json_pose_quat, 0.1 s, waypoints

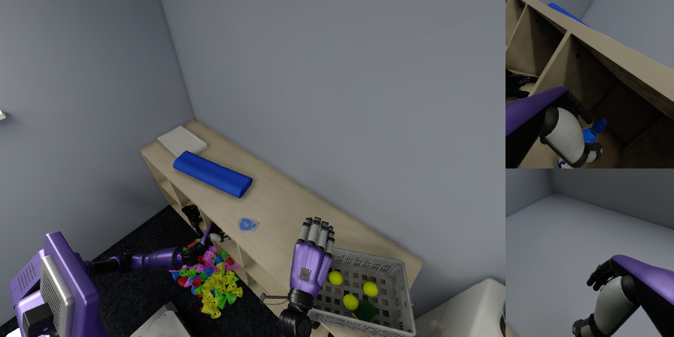R 986 -419 1170, 82 35 -45, 42 18 89, 105, tips 26 16 218, 37 147 220, 7 147 219, -22 148 212, -48 151 191. L 947 154 586, 83 -48 -28, -50 -87 0, 38, tips 26 -38 217, 27 -127 220, 11 -76 129, -18 -71 116, -37 -69 103. Camera 517 -648 2116, 45 52 -72, 70 -71 -8
{"right": {"position": [0.986, -0.419, 1.170], "rotation": [0.290, 0.469, 0.712, 0.435], "gripper": 0.105, "thumb": [0.026, 0.016, 0.218], "index": [0.037, 0.147, 0.220], "middle": [0.007, 0.147, 0.219], "ring": [-0.022, 0.148, 0.212], "little": [-0.048, 0.151, 0.191]}, "left": {"position": [0.947, 0.154, 0.586], "rotation": [0.155, 0.773, -0.208, 0.579], "gripper": 0.038, "thumb": [0.026, -0.038, 0.217], "index": [0.027, -0.127, 0.220], "middle": [0.011, -0.076, 0.129], "ring": [-0.018, -0.071, 0.116], "little": [-0.037, -0.069, 0.103]}}

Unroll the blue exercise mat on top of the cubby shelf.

{"right": {"position": [0.987, -0.419, 1.171], "rotation": [0.290, 0.461, 0.712, 0.442], "index": [0.037, 0.148, 0.220], "ring": [-0.022, 0.149, 0.213]}, "left": {"position": [0.934, 0.161, 0.587], "rotation": [0.156, 0.771, -0.209, 0.581], "index": [0.026, -0.126, 0.220], "middle": [0.011, -0.076, 0.130], "little": [-0.037, -0.069, 0.104]}}
